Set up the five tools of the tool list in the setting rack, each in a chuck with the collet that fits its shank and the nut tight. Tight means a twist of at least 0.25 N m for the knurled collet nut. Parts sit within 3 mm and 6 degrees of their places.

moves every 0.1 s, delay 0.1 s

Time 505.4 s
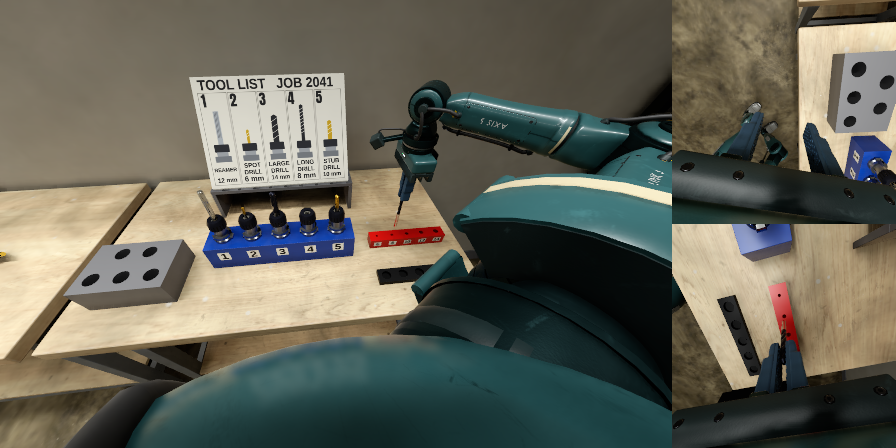C546 R540588362500600501489499599007e602540317 L373573276500600500517500599050e374541205 E460546

R492458497
R483463491
R475470485
R467480481
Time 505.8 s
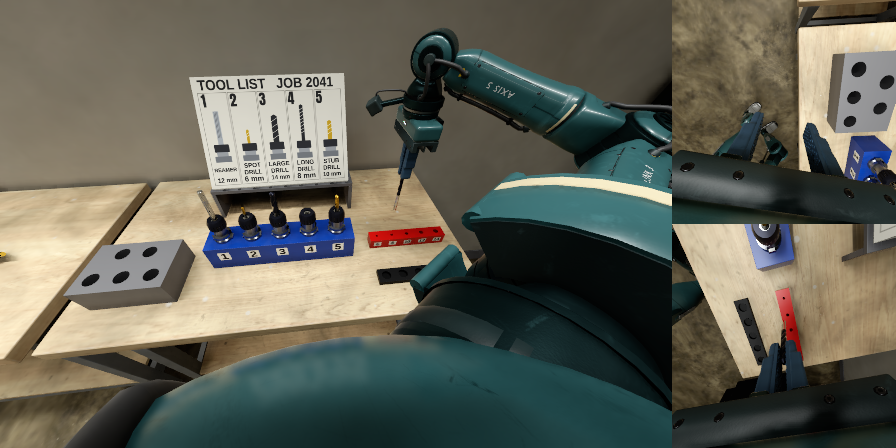C546 R533569358500600500489500599007e597538323 L373573276500600500517500599050e374541205 E460546

R462488479
R459494479
R458496480e473491522
R457497483
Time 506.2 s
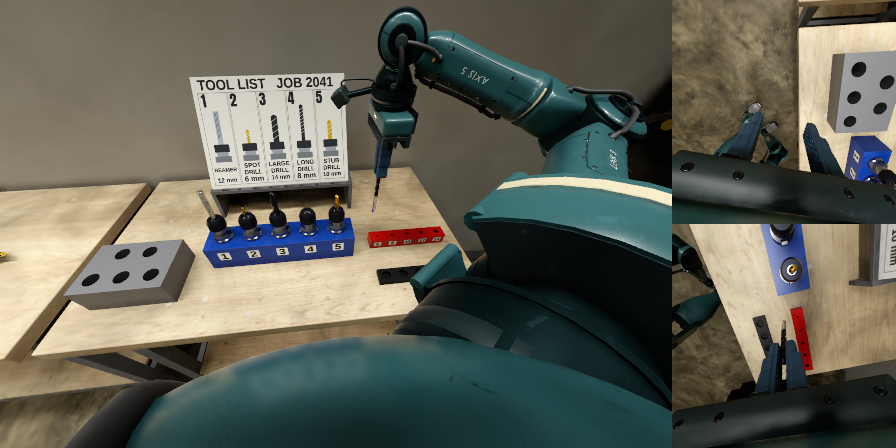C546 R519566350501600500489500599007e589536330 L373573276500600500517500599050e374541205 E460546

R456497486
R456499491
R455498495e460490519
R457499502
